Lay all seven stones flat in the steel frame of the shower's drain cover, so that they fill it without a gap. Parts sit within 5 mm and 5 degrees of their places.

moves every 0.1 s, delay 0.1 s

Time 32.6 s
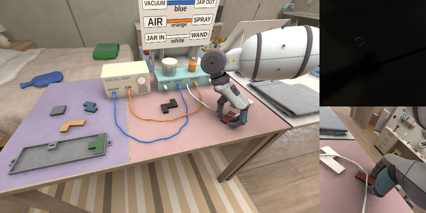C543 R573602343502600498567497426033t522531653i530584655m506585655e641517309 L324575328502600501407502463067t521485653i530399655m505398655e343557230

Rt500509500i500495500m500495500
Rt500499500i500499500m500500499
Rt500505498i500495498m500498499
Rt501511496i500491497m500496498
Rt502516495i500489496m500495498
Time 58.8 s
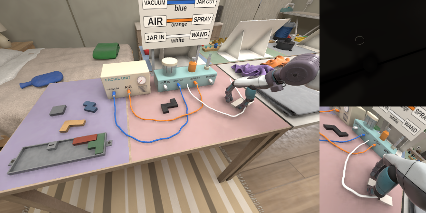C543 R592601368499600502447498585036t522530653i530585655m506586655e674542252 L324574328502600501407502463067t521485653i530399655m505398655e342556230

R501501498t500511500i500495500m500490500
Rt500504500i500495500m500495500
Rt500502499i500497499m500499499
Rt501508497i500493498m500497498
Rt502515495i500490496m500495497
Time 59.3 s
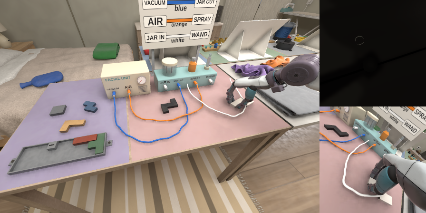C542 R592601367499600502447497585024t521535654i530579655m506579655e674542252 L324574328502600501407502463067t521485653i530399655m505398655e342556230

Rt502516496i500489497
Rt501516496m500494498
hold
Ri499489497
R500500500
R499500500
R497500501
R494500502500501500500
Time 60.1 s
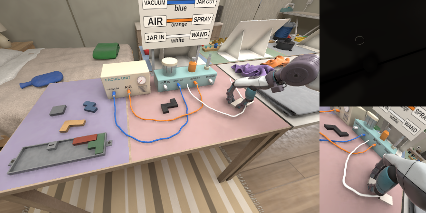C542 R592602367499600502447498585022t521536653i529578655m506579654e674542252 L324574328502600501407502463067t521485653i530399655m505398655e342556230

R491500503500502500500
R488500504500503500500
R485500504500503500500
R484500504500503500500
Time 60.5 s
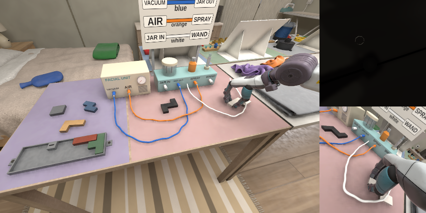C542 R589602368499600502450498586022t521536653i529578655m506579654e673541255 L324574328502600501407502463067t521485653i530399655m505398655e342556230

R484500504500504500500
R484500504500504500500
R484499505501504500500
R485499505501503500500
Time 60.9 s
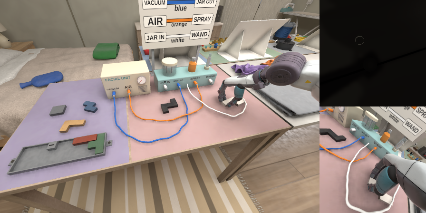C542 R582602370499600502454498589022t521536653i529578655m506579654e672539261 L324574328502600501407502463067t521485653i530399655m505398655e342556230

R484500504500503500500
R484500503500504500500
R485499504500504500500
R487499503500503500500
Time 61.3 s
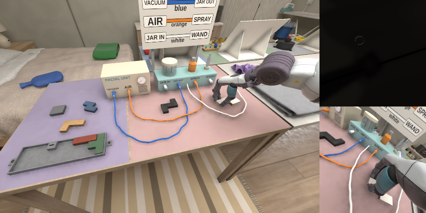C543 R575602372499600502460498592022t521536653i529578655m506579654e670537267 L324574328502600501407502463067t521485653i530399655m505398655e342556230

R490499502500502500500
R493500501
R496500501501501500500
hold
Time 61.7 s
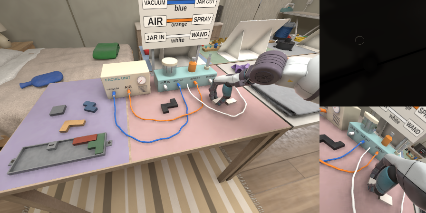C543 R571601373499600502462498593022t521536653i529578655m506579654e668536271 L324574328502600501407502463067t521485653i530399655m505398655e342556229

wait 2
Rt501508498i500495498m500497499
Rt499500500i500499500m500499500
Rt500499500i500501500m500501500
hold
Rt500500499i500501500m500501500
Rt500499500i500501500m500502500
Rt500495500i500505500m500505500
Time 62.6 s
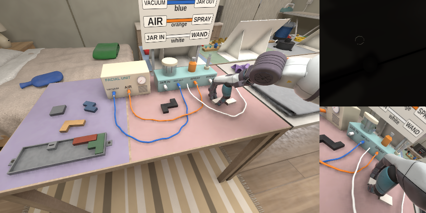C543 R571601373499600503463497593026t521534653i530580655m505580655e668536271 L324574328502600501407502463067t521485653i530399655m505398655e342556230

Rt500491500i500509500m500508500
Rt500490500i500511500m500510500
Rt501490500i500511500m500511500
Rt501490500i500511500m500511500
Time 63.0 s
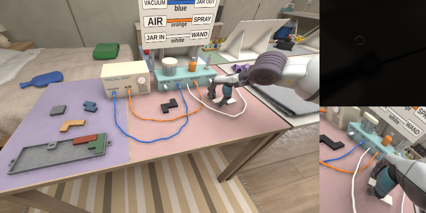C543 R571601373499600503463497593045t521525653i530590655m505590655e668536271 L324574328502600501407502463067t521485653i530399655m505398655e342556230

Rt500489500i500511500m500511500
Ri500508500m500508500
Rt500496500
hold
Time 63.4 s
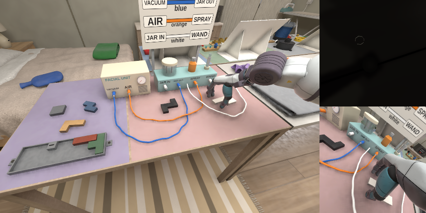C543 R571601373499600503463497593069t521513653i530602655m505602655e668536271 L324574328502600501407502463067t521485653i530399655m505398655e342556230

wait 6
R502499500
R504499499
R507499498
R510499496500499500500
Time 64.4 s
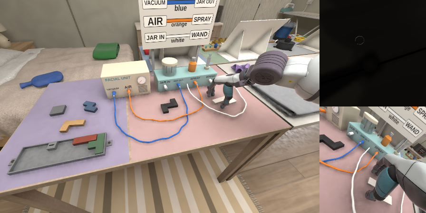C543 R572601373499600503463497593070t521513653i530603655m505603655e668536271 L324574328502600501407502463067t521485653i530399655m505398655e342556229

R513499497
R513499500
R513500503
R513500505
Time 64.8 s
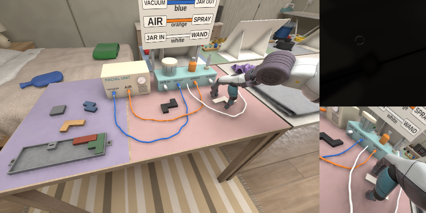C542 R576601372499600503462497592070t521513653i530603655m505603655e670537266 L324574328502600501407503463067t521485653i530399655m505398655e342556230

R513501505
R511501505
R509502504
R505502502
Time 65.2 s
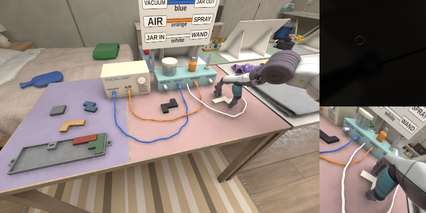C543 R581601373499600502462497592070t521513653i530603655m505603655e671538264 L324574328502600501407502463067t521485653i530399655m505398655e342556229

R503502501
hold
hold
hold
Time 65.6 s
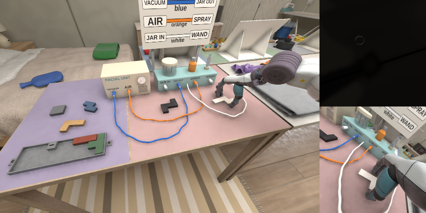C543 R583602374499600503462497592070t521513653i530603655m505603655e671538264 L324574328502600501407502463067t521485653i530399655m505398655e342556230

Rt500505500i500497500m500496500
Rt500509500i500494500m500493500
R501500500t500511500i500490500m500490500
Rt500511500i500489500m500489500
Rt500497500i500495500m500494500
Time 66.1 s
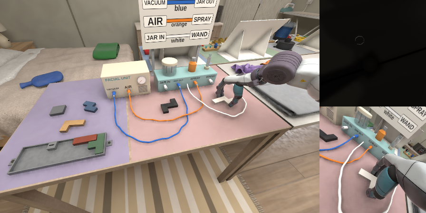C543 R584602374499600503462497592054t521521653i530595655m505595655e671538264 L324574328502600501407502463067t521485653i530399655m505398655e342556230

Rt500500499m500499499
Rt500509499i500495499m501498499
Rt501518497i500491498m501497498
Rt501519498i500490498m500495499
Rt501519497i500488498m500493499
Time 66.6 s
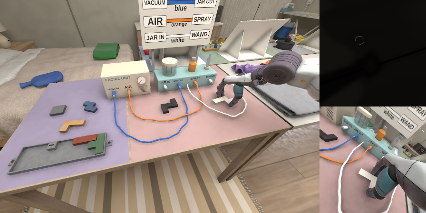C542 R584602374499600502462497592051t521521653i530592655m506593654e671538264 L324574328502600501407502463067t521485653i530399655m505398655e342556230

hold
hold
Rm500493498
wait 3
R500499501
R500497501
R500495500
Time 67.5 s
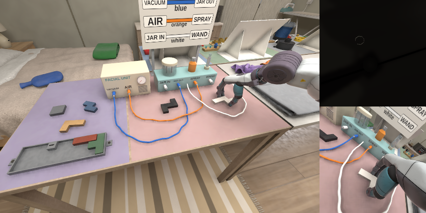C543 R584602375499600502462497592050t521522653i530592655m506592655e671538264 L324574328502600501407502463067t521485653i530399655m505398655e342556230

R500493500
R500491500
R499489500
R499489499
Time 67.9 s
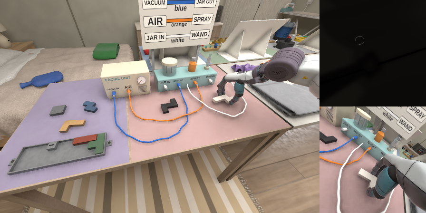C543 R584599375499600503462497592050t521522653i530592655m506592655e671538263 L324574328502600501407502463067t521485653i530399655m505398655e342556230

R499491500
R500494500
R500496500
R500498500
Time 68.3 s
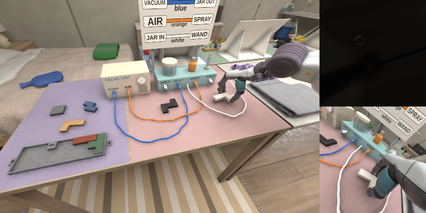C543 R583595375499600503462497592050t521522653i530592655m506592655e671538263 L324574328502600501407502463067t521485653i530399655m505398655e342556229

hold
hold
R498497499
R496493498
R492486497500501500500
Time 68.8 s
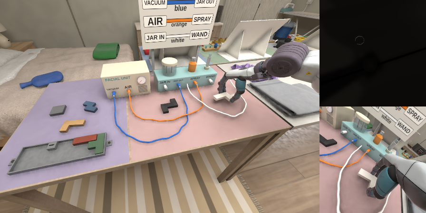C543 R583595375499600503462497592050t521522653i530592655m506592655e671538263 L324574328502600501407502463067t521485653i530399655m505398655e342556229

R487482495500502500500
R476484492500502500500
R468489489499502500500
R462494487
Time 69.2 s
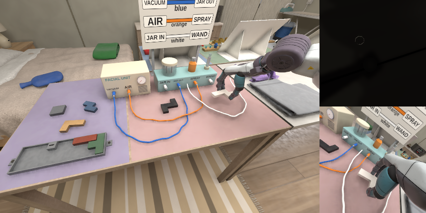C542 R577589372499600503464497593050t521522653i530592655m506592655e670536266 L324574328502600501407502463067t521485653i530399655m505398655e342556230

R462498486500501499500
R461499485500501500500
R460498486500501500500
R459499486500501500500e486490530
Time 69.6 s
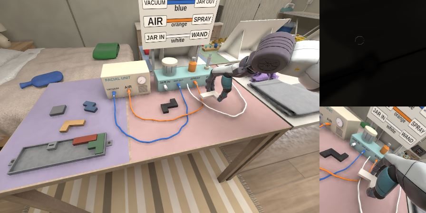C543 R561587366499600502466498594050t521522653i530592655m506592655e666534275 L324574328502600501407502463067t521485653i530399655m505398655e342556229

R459500487500501500500
R460499488t502518497
R461500487499501500500e480489532 Le499500500
R460499488500501500500
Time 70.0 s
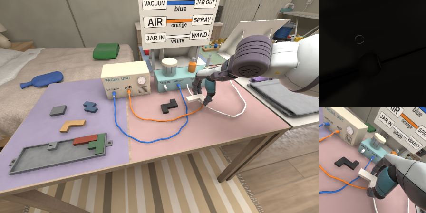C543 R546588362499600502467498594050t521522653i530592655m506592655e660531288 L324575328502600501407502463067t521485653i530399655m505398655e342557230

R458498488500501500500
R458499487500501500500
R459499486500501500500e470488534
R460499486
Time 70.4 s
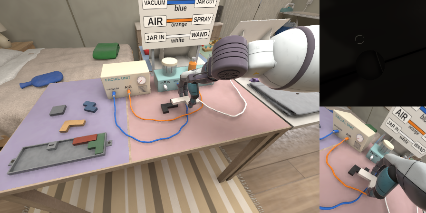C543 R527587356500600502469498595050t522522653i530592655m506592655e649526302 L324574328502600501407502463067t521485653i530399655m505398655e342556229

R460498486500501500500
R460500486e462490533
R460500487500501500500
R460500487
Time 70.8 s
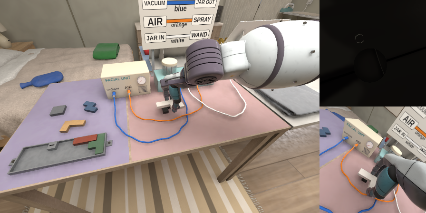C543 R510587350500600502471498596050t522522653i530592655m506592655e634522317 L324575328502600501407502463067t521485653i530399655m505398655e342556229

R460499486500501500500e457492528
R461499486
R461500486500501500500
R461501486e454493523
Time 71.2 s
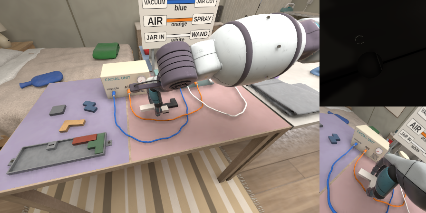C543 R494586344500600502472498596050t522522653i530592655m506592655e616518329 L324574328502600500407502463067t521485653i530399655m505398655e342556229

R462503484500501500500
R462502484
R461502485
R461500485e451494514
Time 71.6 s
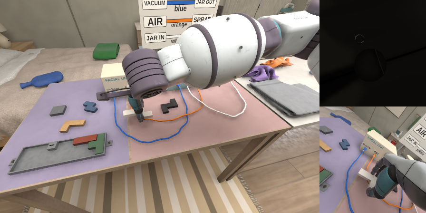C542 R477588338500600502473498596050t522522653i530592655m506592655e596517338 L324575328502600501407502463067t521485653i530399655m505398655e342556229

R461500484500501501500
R461499484
R462499485
R462500485501500500500
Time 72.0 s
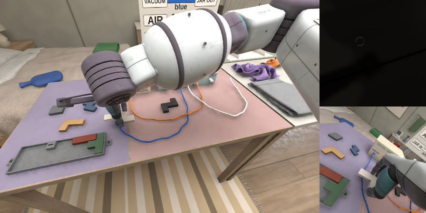C543 R461587331499600502475498597050t522522653i530592655m506592655e576514342 L324573328502600501407502463067t521485653i530399655m505398655e342555229

R462500485
R462500484500501500500
R462501483e453498499
R462501482
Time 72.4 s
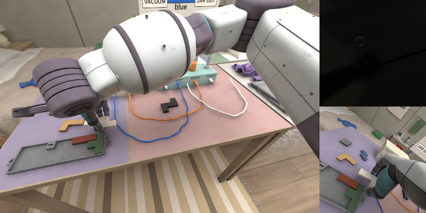C543 R447587325499600502475497597050t522522653i530592655m506592654e556514344 L324573328502600501407502463067t521485653i530399655m505398655e342555229

R461500483
R462501484
R462501485500501501500
R462501485
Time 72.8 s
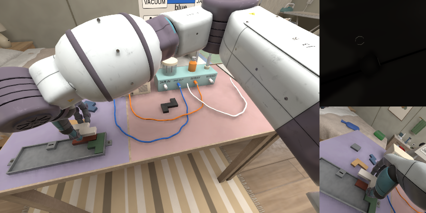C542 R429588317500600502476498597050t522522653i530592655m506592654e537515342 L324573328502600501407502463067t521485653i530399655m505398655e342556229

R462501485
R462501484501501500500
R462501484
R461502484e461520488
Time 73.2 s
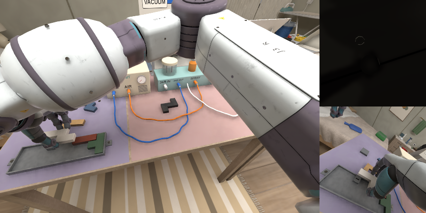C543 R413589311500600502477498597050t522522653i530592655m506592654e519516338 L324573328502600501407502463067t521485653i530399655m505398655e342556229

R463505486500500501500e466527489
R473512489
R483516493
R492515496
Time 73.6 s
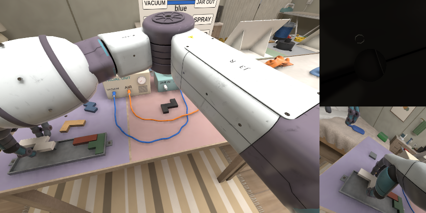C543 R398592305500600502478498597050t522522653i530592655m506592654e504525333 L324575328502600501407502463067t521485653i530399655m505398655e342556229

R497509498
R499504499
hold
hold
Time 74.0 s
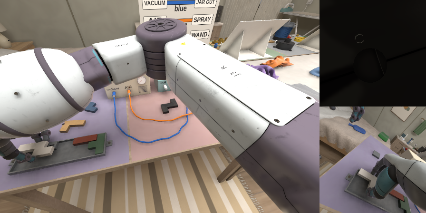C543 R395597304499600502478498597050t522522653i530592655m506592654e502527332 L324575328502600501407502463067t521485653i530399655m505398655e342556229

Rt500518497m500494499
hold
hold
hold
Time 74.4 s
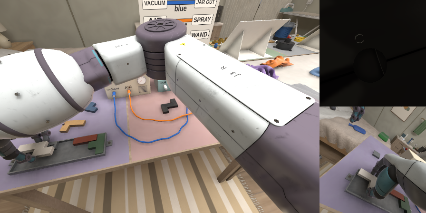C543 R395597304499600502478498597050t521522653i530592655m506592655e502527332 L324575328502600501407502463067t521485653i530399655m505398655e342556229

R500500500
R499500500
hold
R499500500e499508500
R499501500e500514501
Re500515501
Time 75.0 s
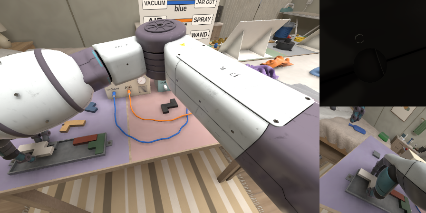C543 R395597304499600502478498597050t521522653i530592655m506592655e501529332 L324575328502600501407502463067t521485653i530399655m505398655e342556229

R499501501e500513501
hold
hold
hold
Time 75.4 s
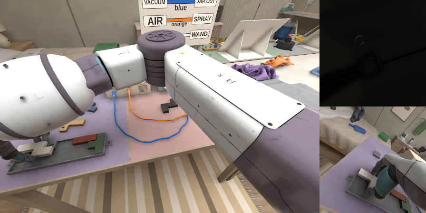C543 R395597304499600502478498597050t521522653i530592655m506592655e502533332 L324574328502600501407502463067t521485653i530399655m505398655e342556229

hold
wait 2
R500500500
R500501500
hold
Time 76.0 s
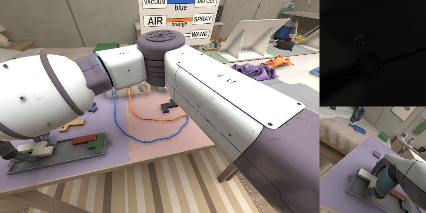C543 R395597304499600502478498597050t521522653i530592655m506592655e502533332 L324574328502600501407502463067t521485653i530399655m505398655e342556229

R500502500
R500502500
R500502500
R500502500
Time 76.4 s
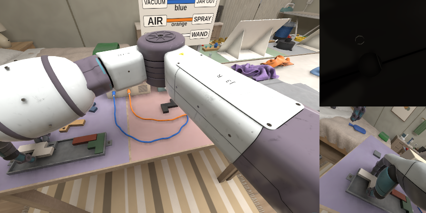C543 R395598304499600502478498597050t521522653i530592655m506592655e502533332 L324574328502600501407502463067t521485653i530399655m505398655e342556229

hold
R500501500
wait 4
R500501500
hold
R500502500
hold
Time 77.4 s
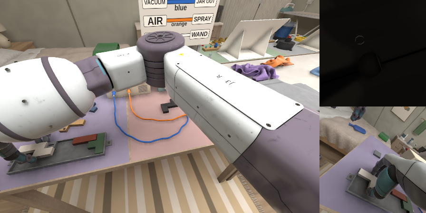C542 R395598304499600503478497597050t521522653i530592655m506592655e501534332 L324574328502600501407502463067t521485653i530399655m505398655e342556229

Rt502518497
hold
hold
Rt501509499i500494499m500497499
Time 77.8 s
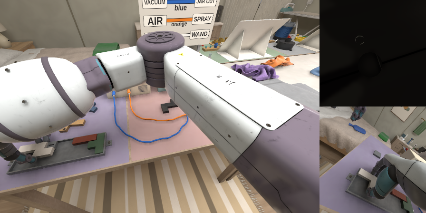C542 R395598304499600503478497597050t522522653i530592655m506592654e501534332 L324574328502600501407502463067t521485653i530399655m505398655e342556229

Rt499500500i500499500m500500501
Rt499500500i500501500m500501500
Rt499500500
Rt500500499i500501500m500501500
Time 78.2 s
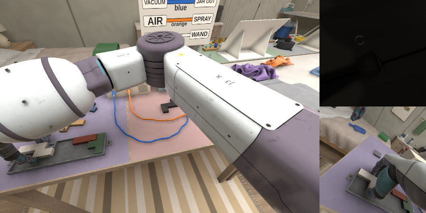C542 R395599304499600503478497597053t521520653i530593655m506593655e501534332 L324574328502600501407502463067t521485653i530399655m505398655e342556229

Rt500499500i500502500m500502500
Rt500495500i500505500m500506500
Rt500494500i500507500m500508500
Rt500496500i500506500m500505500
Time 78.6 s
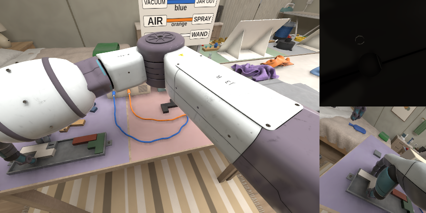C542 R395599304499600502478497597056t521519653i530595655m505596655e501534332 L324574328502600501407502463067t521485653i530399655m505398655e342556229

hold
hold
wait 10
R500501500
hold
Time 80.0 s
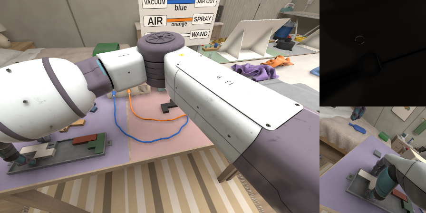C543 R395599304499600502478498597065t521515653i530601655m505601655e501534332 L324574328502600501407502463067t521485653i530399655m505398655e342556229

R500502501
R500502501
R500503502
R499502502
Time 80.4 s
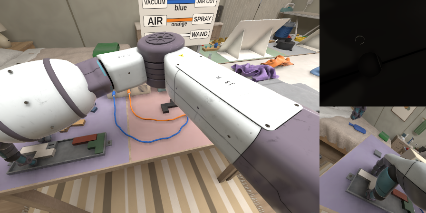C542 R395599304499600502478498597065t521515653i530601655m505601655e502534332 L324574328502600501407502463067t521485653i530399655m505398655e342556229

R499501503
hold
R500500502
R500500502
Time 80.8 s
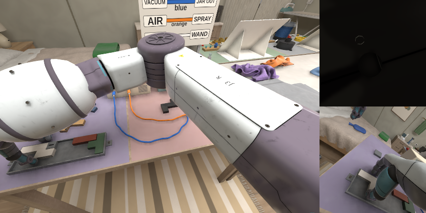C543 R394600305499600502478498597066t521515653i530601655m505601655e502534333 L324574328502600501407502463067t521485653i530399655m505398655e342556229

hold
hold
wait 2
R500497499t501501500
R501493498
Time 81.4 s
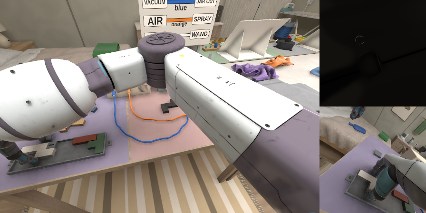C542 R394600306499600502478498597066t521515653i530601655m505601655e502534333 L324574328502600501407502463067t521485653i530399655m505398655e342556229

R502485498
R504478499
R509473502
R517473505
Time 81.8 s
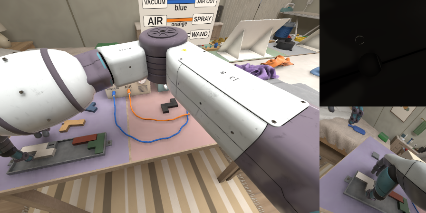C543 R395594305499600502478497597065t522515653i530601655m505601655e503531333 L324574328502600501407502463067t521485653i530399655m505398655e342556229

R527481509t499500500
R535491512e534477512
R539495514
R539493515
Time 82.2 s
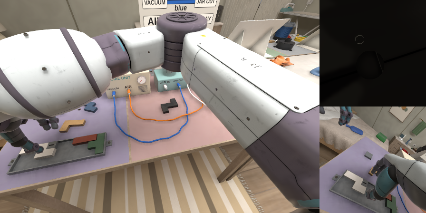C543 R406587308499600502477497597065t521515653i530601655m505601655e513524337 L324574328502600501407503463067t521485653i530399655m505398655e342556229

R538495515
R537495515
R538496514
R539496514
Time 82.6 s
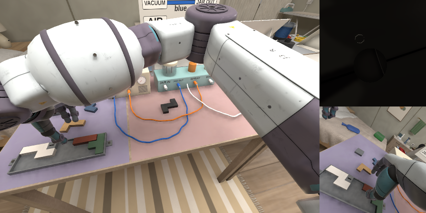C543 R424584315499600503477497597065t521515653i530601655m505601655e530521342 L324574328502600501407503463067t521485653i530399655m505398655e342556229

R538495514
R538494515
R538494515
R538493515
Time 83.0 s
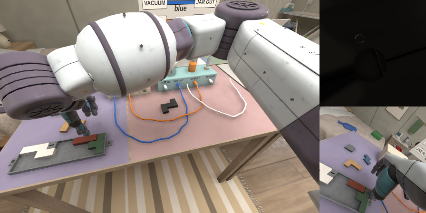C542 R440582322499600503478497597065t521515653i530601655m505601655e548520345 L324574328502600501407503463067t521485653i530399655m505398655e342556229

R537493514
R536493514
R536494514e543494495
R536494514
